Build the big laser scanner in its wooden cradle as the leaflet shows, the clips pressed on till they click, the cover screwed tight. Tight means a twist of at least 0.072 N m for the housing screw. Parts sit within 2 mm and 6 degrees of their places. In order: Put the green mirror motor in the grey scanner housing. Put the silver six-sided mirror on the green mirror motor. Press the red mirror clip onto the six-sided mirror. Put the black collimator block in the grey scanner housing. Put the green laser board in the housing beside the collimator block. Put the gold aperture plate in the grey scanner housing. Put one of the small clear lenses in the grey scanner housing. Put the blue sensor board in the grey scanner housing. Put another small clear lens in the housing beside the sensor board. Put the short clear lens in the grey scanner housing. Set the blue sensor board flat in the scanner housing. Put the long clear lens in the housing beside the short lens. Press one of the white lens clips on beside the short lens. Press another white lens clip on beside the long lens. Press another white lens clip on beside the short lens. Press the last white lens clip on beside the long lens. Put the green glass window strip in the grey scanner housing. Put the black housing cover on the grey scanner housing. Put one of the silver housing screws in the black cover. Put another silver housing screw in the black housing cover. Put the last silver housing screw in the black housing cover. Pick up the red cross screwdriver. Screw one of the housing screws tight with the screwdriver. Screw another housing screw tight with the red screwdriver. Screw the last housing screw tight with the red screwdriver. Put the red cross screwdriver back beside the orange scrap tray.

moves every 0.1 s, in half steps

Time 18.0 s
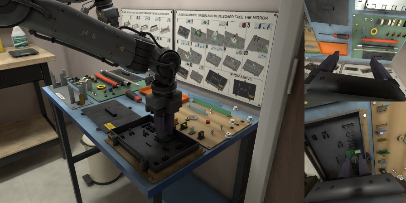C524 R505595390500600500579500561023e437498346 L459543487516598510448500585094e373502441

R500510500
R500510500
hold
R500502500
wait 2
R498502500500500500514
R498502500500500500505
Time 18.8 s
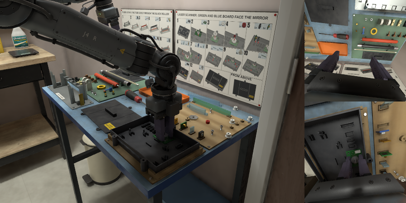C524 R505597390500600500579500561023e438499347 L459543487516598510448500585094e373502441

hold
hold
R500500500
hold
hold
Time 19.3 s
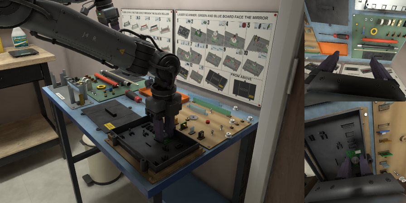C524 R504597390500600500579500561028e438499347 L459543487516598510448500585094e373502441

hold
R500498500
R500494500
R500490500
R500484500
R500478500
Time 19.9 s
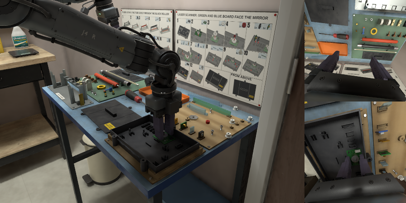C524 R504595390500600500579500561028e437498346 L459543487516598510448500585094e373502441

R500470500
R502466502500496500500
R507462507500484500500
R515470516500470500500
R520486523500454500500
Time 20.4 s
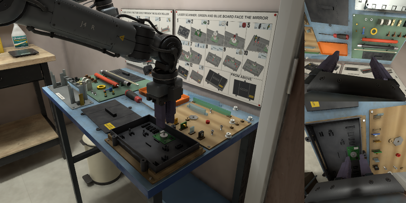C524 R506586392500600500571500570028e438498342 L459543487516598510448500585094e373502441

R524498527500444500500
R525502529500442500500
R525502529500442500500
R524500527500442500500
R524500527500444500500
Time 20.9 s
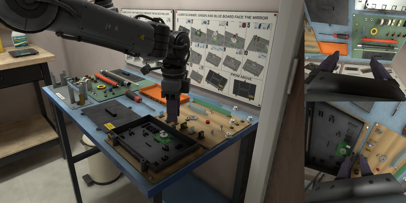C524 R513586399500600500524500597028e449501342 L459543487516598510448500585094e373502441

R525500529500444500500
R525500529500442502500
R525500529500442502500
R524500527500444500500
R524500527500442500500
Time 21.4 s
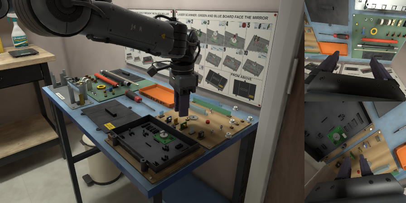C524 R519586407500600500470500595028e461503345 L459543487516598510448500585094e373502441

R523500529500442500500e551504512
R525500529500442500500
R529502532500448500500
R535508541500456500500
R535510541500470500500
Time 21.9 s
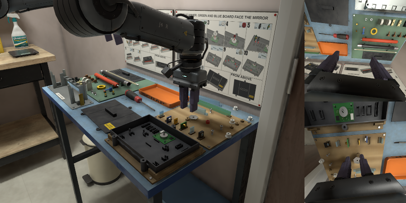C524 R527587416501600499427501569028e475504351 L458543487516598510448500585094e373502441

R529510532500486502500
R515508518
R506502509
R500500502
hold
hold
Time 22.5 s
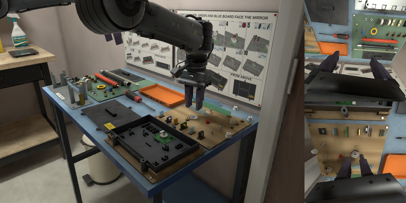C524 R531588421500600499423500564028e480504356 L459543487516598510448500585094e373502441

R500500500500500498509
hold
hold
hold
hold
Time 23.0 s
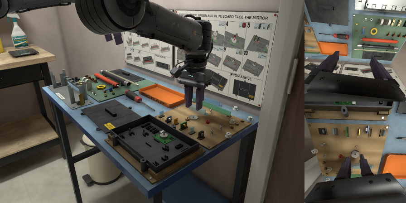C524 R531588421501600499423501564035e480504355 L459543487516598510448500585094e373502441

hold
R500506500
R500514500
R502526500
R502538500502500500500
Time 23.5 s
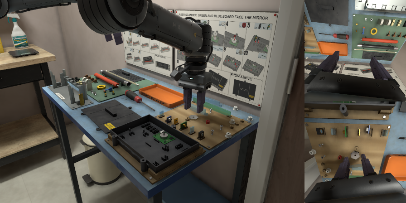C524 R531591421501600499423501564037e482504355 L459543487516598510448500585094e373502441

R502540500
R500530498
R500516500
hold
R500502500
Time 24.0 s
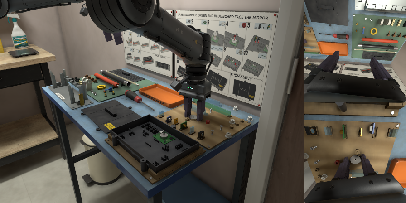C524 R531598421501600500423500564037e485503356 L459543487516598510448500585094e373502441

hold
hold
R500500500500500500488
hold
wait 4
R500498500
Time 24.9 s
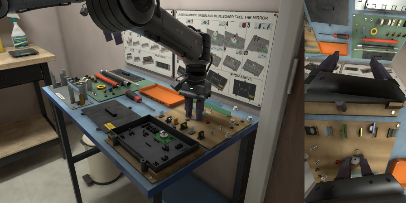C524 R531598421501600500423500564029e485503356 L459543487516598510448500585094e373502441

R500494500
R500490500
R500488500
R500482500
R500474500
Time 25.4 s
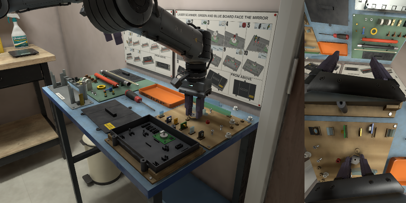C524 R531595421501600500423500564029e484503355 L459543487516598510448500585094e373502441

R498464498
R493456495500502500500
R478462479500506500500
R461478456498512500500
R446492438498514500500
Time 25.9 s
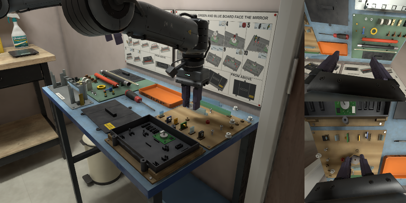C524 R527586416501600500426501568029e474504350 L459543487516598510448500585094e373502441

R441498434500516500500
R441502434500516500500
R441504434500514500500
R444508438500512500500
R449514445500510500500
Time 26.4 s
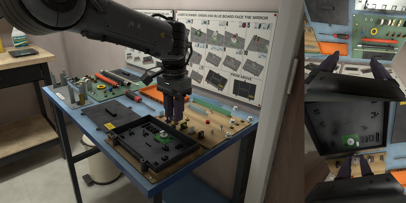C524 R511586398501600500436501577029e459500333 L459543487516598510448500585094e373502441

R461516458
R475514470
R487510484
R493504495
R498502498
